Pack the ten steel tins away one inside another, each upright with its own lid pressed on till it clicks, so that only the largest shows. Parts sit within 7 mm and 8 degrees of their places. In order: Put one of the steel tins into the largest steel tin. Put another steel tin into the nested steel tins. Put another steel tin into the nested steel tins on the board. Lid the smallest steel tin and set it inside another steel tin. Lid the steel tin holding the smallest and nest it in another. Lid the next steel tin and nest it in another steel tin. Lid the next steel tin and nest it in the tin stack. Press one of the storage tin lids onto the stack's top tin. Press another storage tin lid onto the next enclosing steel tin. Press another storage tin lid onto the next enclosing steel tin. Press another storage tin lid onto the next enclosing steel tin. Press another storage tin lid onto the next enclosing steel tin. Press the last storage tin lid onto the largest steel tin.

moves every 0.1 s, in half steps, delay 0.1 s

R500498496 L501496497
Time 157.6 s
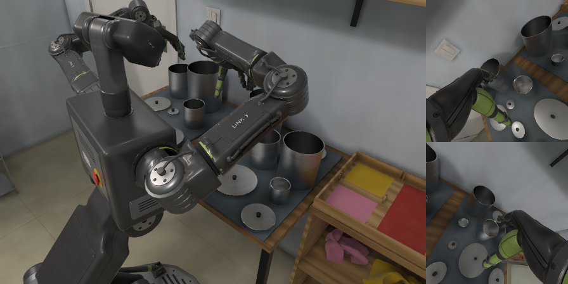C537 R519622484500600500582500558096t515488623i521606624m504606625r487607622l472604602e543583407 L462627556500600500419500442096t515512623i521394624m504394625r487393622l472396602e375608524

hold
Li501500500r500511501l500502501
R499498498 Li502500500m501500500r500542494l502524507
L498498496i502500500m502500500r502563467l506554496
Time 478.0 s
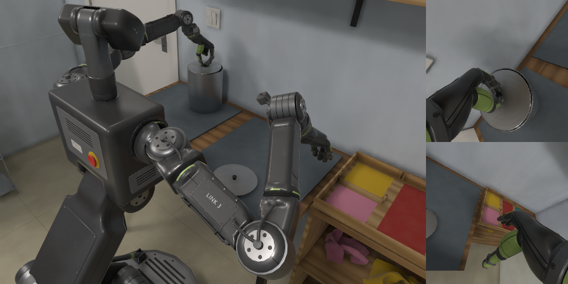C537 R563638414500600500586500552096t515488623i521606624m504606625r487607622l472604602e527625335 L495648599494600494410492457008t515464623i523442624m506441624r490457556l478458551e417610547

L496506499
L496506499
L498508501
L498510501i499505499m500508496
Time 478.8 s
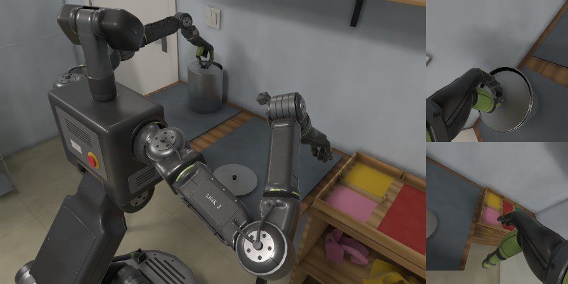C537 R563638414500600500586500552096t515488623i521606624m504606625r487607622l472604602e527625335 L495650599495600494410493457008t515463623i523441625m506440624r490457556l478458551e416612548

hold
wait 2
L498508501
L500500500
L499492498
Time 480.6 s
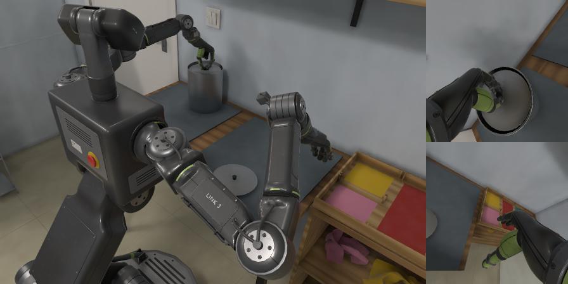C537 R563638414500600500586500552096t515488623i521606624m504606625r487607622l472604602e527625335 L496652600494600494410492457008t515465624i523442624m506442624r490457556l478458551e418613547

Lt502487496
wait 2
L496508499
L496514499
L496518501
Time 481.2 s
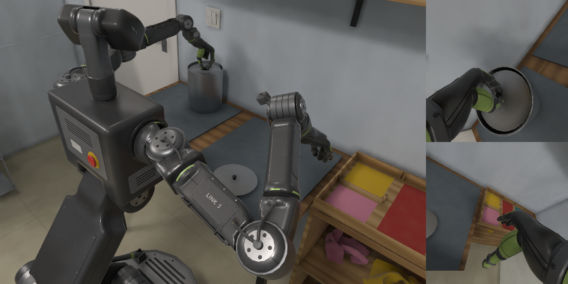C537 R563638414500600500586500552096t515488623i521606624m504606625r487607622l472604602e527625335 L496652600495600494410493457008t515465624i523443624m506442624r490457556l478458551e418613547

L494524502
L494526502i500502499e496504501
L496528501
L496528501
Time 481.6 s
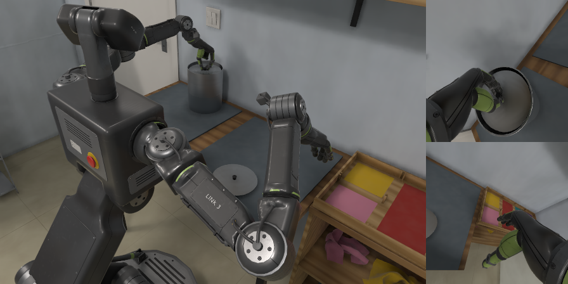C537 R562638413500600500586500552096t515488623i521606624m504606625r487607622l472604602e527625335 L496653600496600495410494457008t515465624i523443624m506443623r490457556l478458551e417613548

L498526501t502486495i499503499m499503499
L498520501
L500512500
L501504502
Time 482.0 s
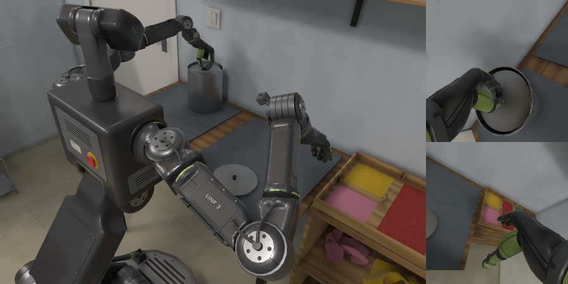C537 R562638413500600500586500552096t515488623i521606624m504606625r487607622l472604602e527625335 L496653600495600495410493457008t515465624i523443623m506442623r490457556l478458551e417613548

L501496502
L501488502
L501484502
L500484500t501485495i499506499m500506498
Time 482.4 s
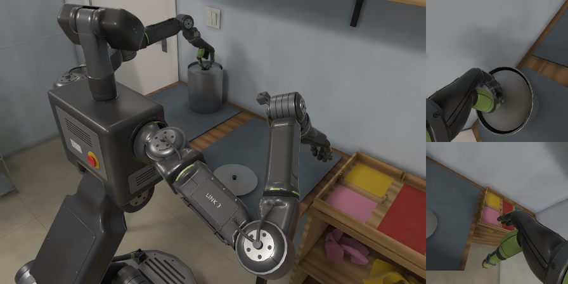C537 R563638414500600500586500552096t515488623i521606624m504606625r487607622l472604602e527625335 L496652600494600494410492457008t515465624i523442624m505442624r490457556l478458551e418612547

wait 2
Lt500495499i500502500m500503499
Lt501494498i500502499
Lt501493497i500503499m500504498
Lt501492497
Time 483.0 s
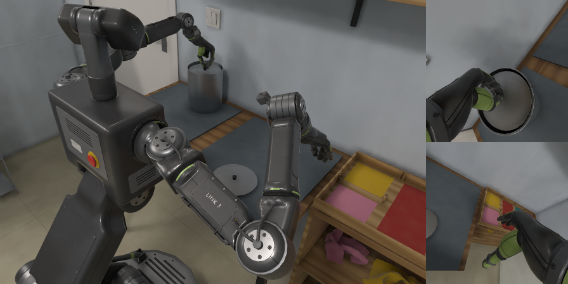C537 R563638414500600500586500552096t515488623i521606624m504606625r487607622l472604602e527625335 L496651600494600494410492457000t516458622i523446624m505444624r490457556l478458551e419611547

Lt501491497
hold
Lt500496499i500499500m501502499r500501502l500501501
Lt500505501i501494501m501497500r500501504l501501503
Lt499512502i501491502m501493501r500500506l501503506
Lt499513502i501491502m500493501r500501504l501502507
Lt499513502i500495501r500500502
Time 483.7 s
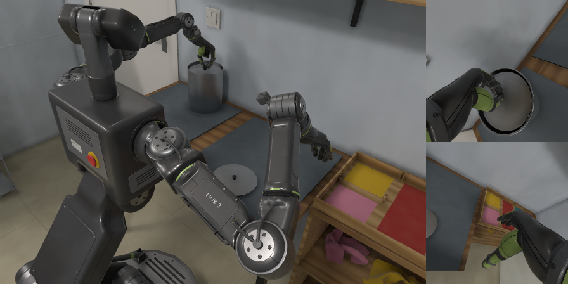C537 R563638414500600500586500552096t515488623i521606624m504606625r487607622l472604602e527625335 L496651600494600494410492457010t515464623i524439625m506439625r490458561l479461556e419611547

Lt500505501r500500502l500500502
Lt500501500r500500502l500500501
Lt500498500r500500502
L498496501r500500502
L498494501t500499500
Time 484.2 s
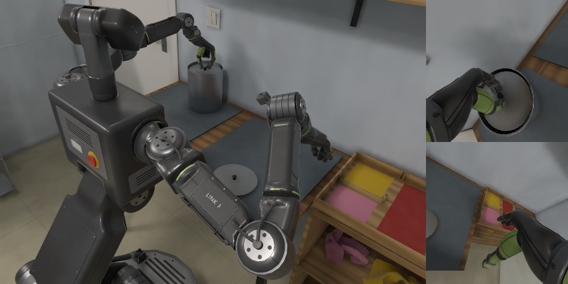C537 R563638414500600500586500552096t515488623i521606624m504606625r487607622l472604602e526625335 L496651600494600494410492457020t515471624i524436626m506436625r490459564l478461559e419611547

L498488499r500501501
L497480497r500501501
L497466495
L496454493501500498500
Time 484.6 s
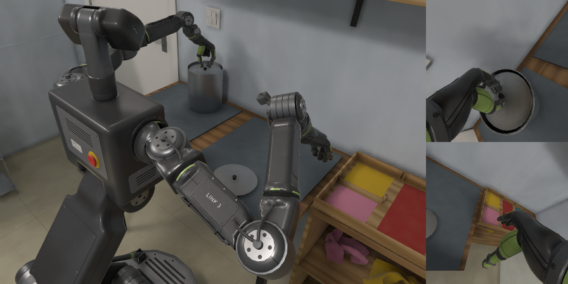C537 R563638414500600500586500552096t515488623i521606624m504606625r487607622l472604602e526625335 L496649600494600494410492457019t515470624i524436626m506436625r490460566l479461559e419610547

L500450484
L503454472502500499500
L509460454502500499500
L511470437501500498500e468480504
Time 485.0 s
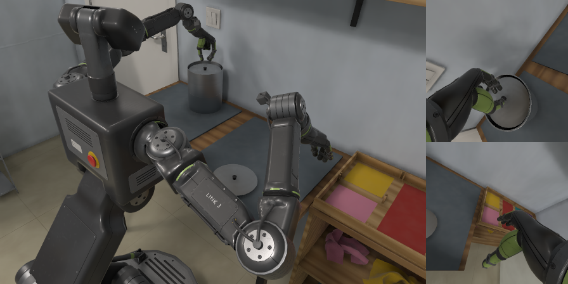C537 R563638414500600500586500552096t515488623i521606624m504606625r487607622l472604602e526625335 L497639596495600495410494457019t515470624i524436626m506436625r490460566l479461559e417606547

L512482433501500498500e470482504
L512494435501500498500
L512506427501500498500
L511514415501500498500
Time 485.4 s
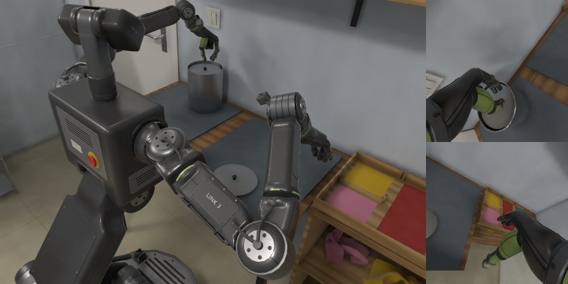C537 R563638414499600500586500552096t515488623i521606624m504606625r487607622l472604602e527625335 L500635583497600497410496457019t515470624i524436626m506436625r490460566l479461559e411603547

L514516401503502497500
L514518393503500497500
L518522388501500498500e501490498
L520526385501500496500e513486495
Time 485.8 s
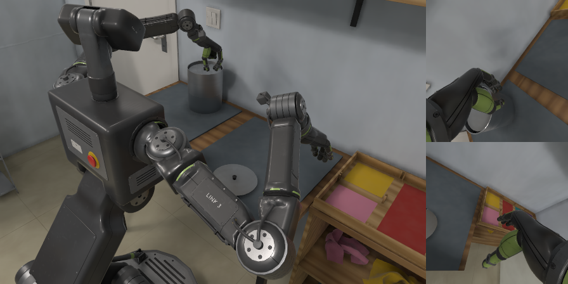C537 R563638414499600500586500552096t515488623i521606624m504606625r487607622l472604602e527625335 L504639563498600500410498457019t515470624i524436626m506436625r490460566l479461559e407603548

L520526385
L520526387
L520522394
L517524398
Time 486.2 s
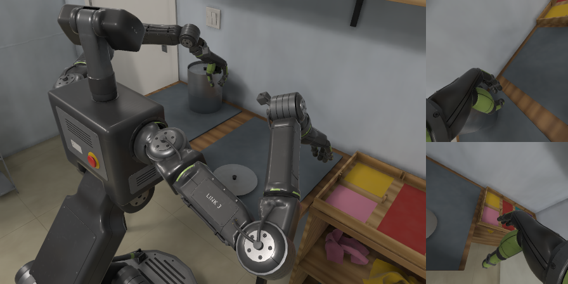C537 R563638414499600500586500552096t515488623i521606624m504606625r487607622l472604602e527625335 L509645538500600500410501457019t515470624i524436626m506436625r490460566l479461559e412601547

L517524398
L516526395e562490476
L518532394
L519538398
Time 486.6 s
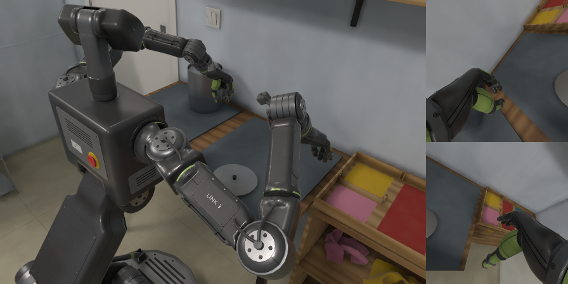C537 R563638414500600500586500552096t515488623i521606624m504606625r487607622l472604602e527625335 L513651516500600500410500457019t515470624i524436626m506436625r490460566l479461559e423600543

L520546402
L519552404
L517558405e577520453
L517560405e577522447
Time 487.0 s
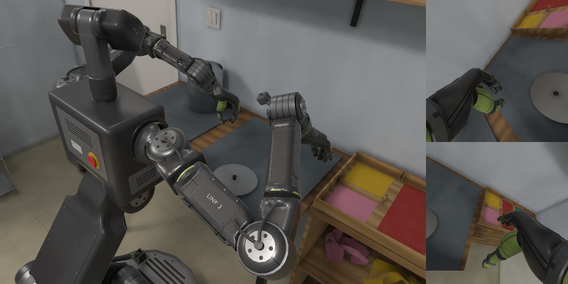C537 R563638414500600500586500552096t515488623i521606624m504606625r487607622l472604602e527625335 L519662492500600500410500457019t515470624i524436626m506436625r490460566l479461559e443603533

L519560406e576538443
L520560408e570568445
L516556419e556588452
Re501502502 L513550437e541590458
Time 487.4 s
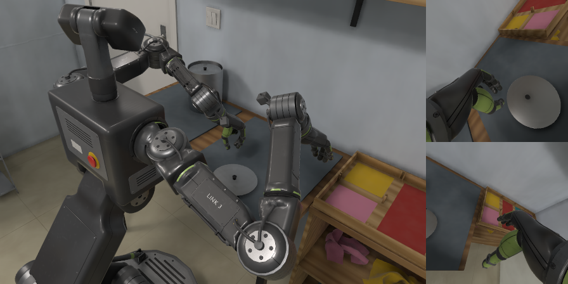C537 R563638414500600500586500552096t515488623i521606624m504606625r487607622l472604602e527625335 L523674474500600500410500457019t515470624i524436626m506436625r490460566l479461559e455611525

L506550461e522582472
L501550481e510570481
L500546494e499564490
L498538499e494560493
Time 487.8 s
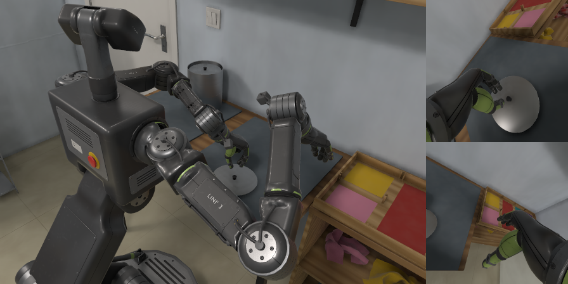C537 R563638414500600500586500552096t515488623i521606624m504606625r487607622l472604602e527625335 L525685464500600500410500457019t515470624i524436626m506436625r490460566l479461559e460628518

L498520501
hold
hold
hold
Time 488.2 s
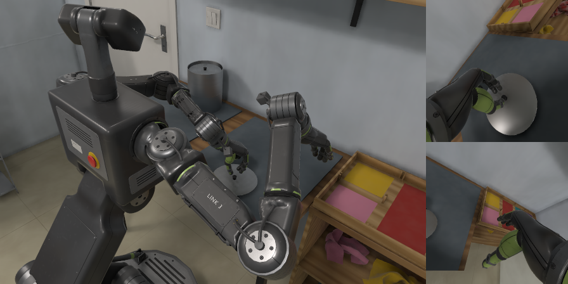C537 R563638414500600500586500552096t515488623i521606624m504606625r487607622l472604602e527625335 L525691464500600500410500457019t515470624i524436626m506436625r490460566l479461559e459636518

hold
L494510502e496522499
L490522503e489542499
L492528502e488548495
L496524501e492534494
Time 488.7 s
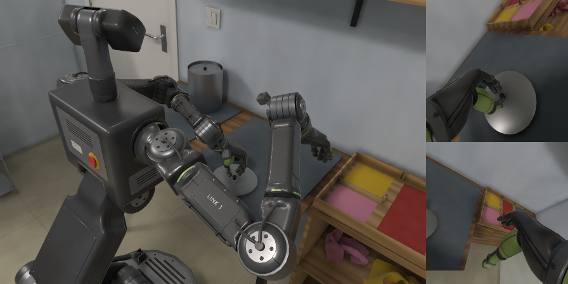C537 R563638414499600500586500552096t515488623i521606624m504606625r487607622l472604602e527625335 L524694464500600500410500457019t515470624i524436626m506436625r490460566l479461559e458640518

L498520501e494528493
L498514501e494526493
L498510501e494524493
L496510501e494522493
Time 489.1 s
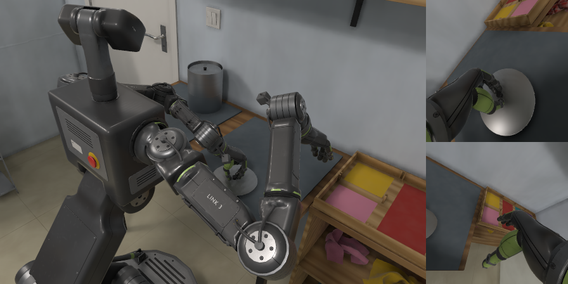C537 R563638414500600500586500552096t515488623i521606624m504606625r487607622l472604602e527625335 L524697464500600500410500457019t515470624i523436626m506436625r490460566l479461559e456647517

Le497516495
Li500501500
hold
Lt501500500
Lt501495500i500506500m500505500
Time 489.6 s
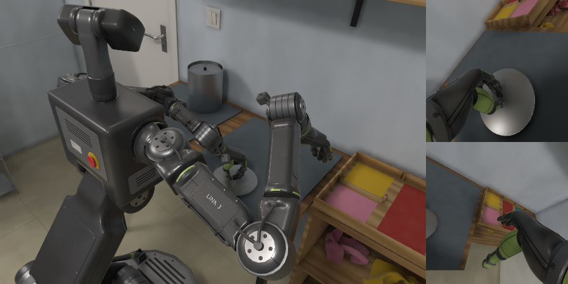C537 R562638414500600500586500552096t515488623i521606624m504606625r487607622l472604602e527625335 L524698464501600500410501457019t515470624i523436626m506436625r490460566l479461559e456650516

hold
Li500507500m500505500
Lt500494500i500509499m500505500
Lt500499500i500509499m500505500e496518493
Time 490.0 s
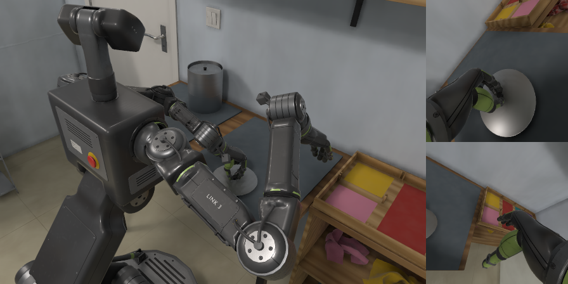C537 R563638414500600500586500552096t515488623i521606624m504606625r487607622l472604602e527625335 L525697465501600500410501457012t515468625i524439627m506441625r490460566l479461559e456650516

L493508498i500510499m500506500e494524491
Lt500494498i499504498m500503498e494522493
L496506499t501487496i498506497m500505497r500500498l500499498
L493504498t502480494i498508496m499506496r500500497l501500497
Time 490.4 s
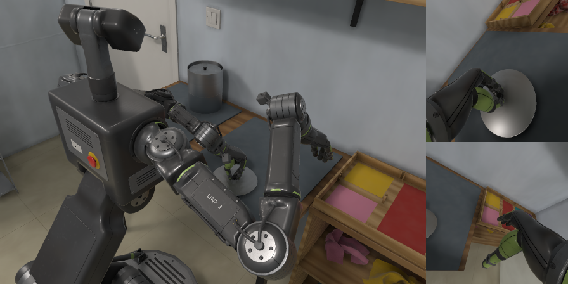C537 R563638414500600500586500552096t515488623i521606624m504606625r487607622l472604602e527625335 L525697465501600500410501457008t515467625i524443627m506444626r490460566l479461559e455653516

L494502500t502480494i498511496m499508496r500500497l501499497
L496498499r500500497l501499497
L496496499i497511496r500500497
L498492499t502483494r500500497l500500498
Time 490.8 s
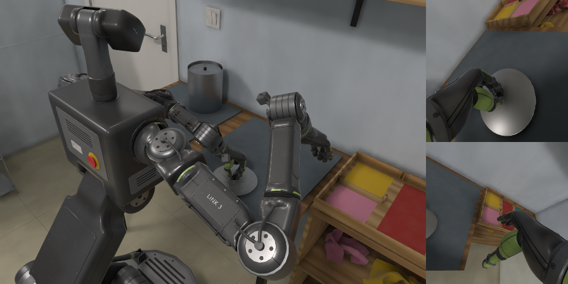C537 R563638414500600500586500552096t515488623i521606624m504606625r487607622l472604602e527625335 L524697465500600500410500457006t515465625i525443626m506445625r490460562l479460555e454653515

L498484501m500508496r500500497l500500498
L496476501
L496462501r500499497l500499498e510472506
L497452503e512462507
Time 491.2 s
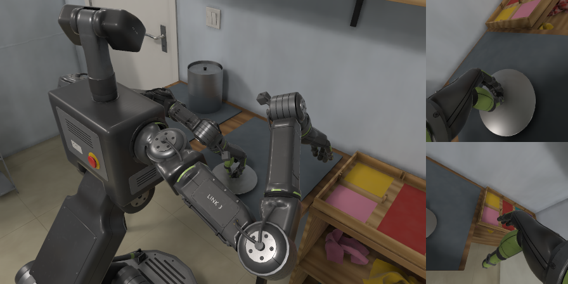C537 R563638414500600500586500552096t515488623i521606624m504606625r487607622l472604602e527625335 L524694464500600500410500457006t515465625i525443626m506445625r490460559l479460553e455652516

L496446509e509464510
L495446520r500499499l500499499e503460518
L491442544e491442537
L487438563e478430551
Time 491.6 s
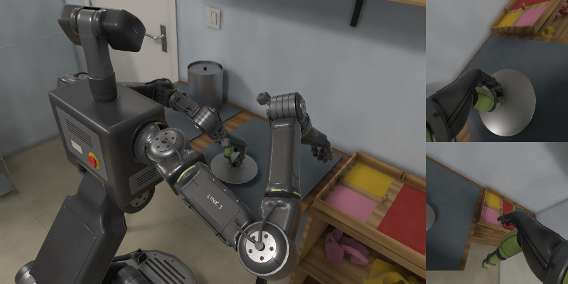C537 R563638414499600500586500552096t515488623i521606624m504606625r487607622l472604602e527625335 L524683468500600500410500457006t515465625i525443626m506445625r490458557l478458552e456644519

L484436581i497512496r499499499e465444555
L482434591e452458556
L481436594e446466553
L480438592e446464547
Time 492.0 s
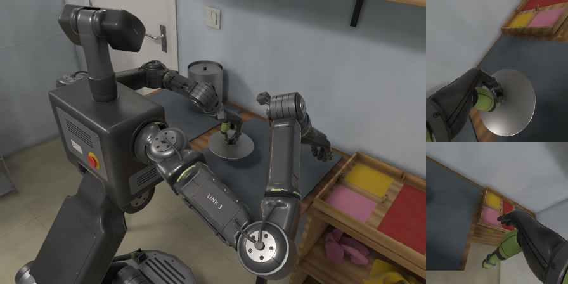C537 R563638414499600500586500552096t515488623i521606624m504606625r487607622l472604602e527625335 L520670485500600500410500457006t515465625i524443627m506445625r490458556l478458551e448632531

L480440592e447478541
L479444592e447490534
L478450597e443488533
L477454601
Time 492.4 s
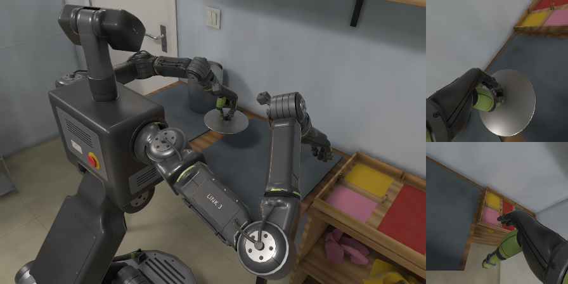C537 R563638414500600500586500552096t515488623i521606624m504606625r487607622l472604602e527625335 L516656508500600500410500457006t515465625i524443627m506445625r490458556l478458551e433626542

L475458604
L473460604
L472462606
L471462605
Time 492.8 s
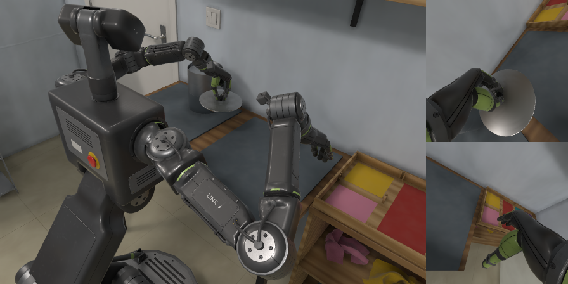C537 R563638414499600500586500552096t515488623i521606624m504606625r487607622l472604602e527625335 L511649528500600500410500457006t515465625i524443627m506445625r490458556l478458551e423624546

L475466602
L477472601
L478472605e471484508
L477468609
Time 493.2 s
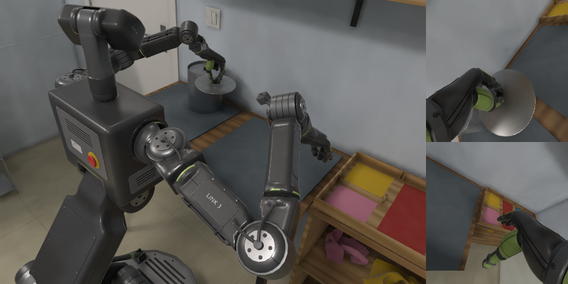C537 R563638414499600500586500552096t515488623i521606624m504606625r487607622l472604602e527625335 L506643550500600500410500457006t515465625i524443627m506445625r490458556l478458551e414622549

L477466609
L476468605
L473468604
L474470598
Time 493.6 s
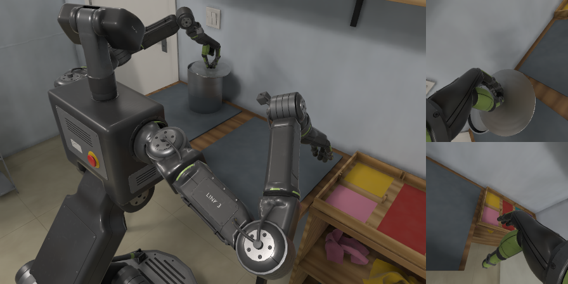C537 R563638414500600500586500552096t515488623i521606624m504606625r487607622l472604602e527625335 L501636573500600499410500457006t515465625i524443627m506445625r490458556l478458551e411619549

L478478584
L484486572
L486502566
L488518559
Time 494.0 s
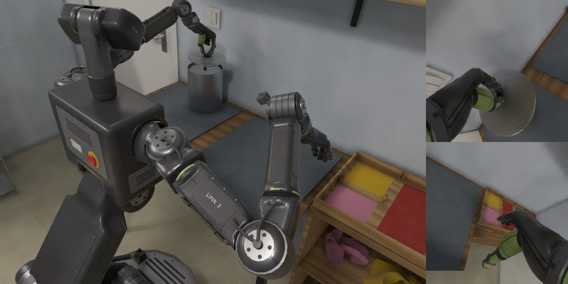C537 R563638414500600500586500552096t515488623i521606624m504606625r487607622l472604602e526625335 L497633591500600499410500457006t515465625i524443627m506445625r490458556l478458551e414615549

L490528550
L491534537
L494536518
L497532505
